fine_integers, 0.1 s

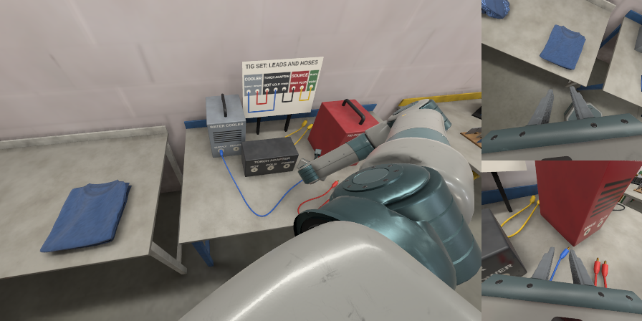R 341 -708 913, 23 -75 -62, -96 -29 0, 38. L 481 416 1221, 35 -16 -92, 2 -98 18, 42. Base. Head -37 50. Camera 114 -46 1648, 51 -39 -77, -60 -80 0
34091,-70787,91320,19571,-14507,9542,3800,48052,41645,122085,29201,811,5298,4233,0,0,0,-6467,8731

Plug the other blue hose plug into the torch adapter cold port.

34047,-72470,89767,19074,-14960,9287,3800,48126,41613,122063,29206,813,5282,4233,-12,8,-1,-6457,8730
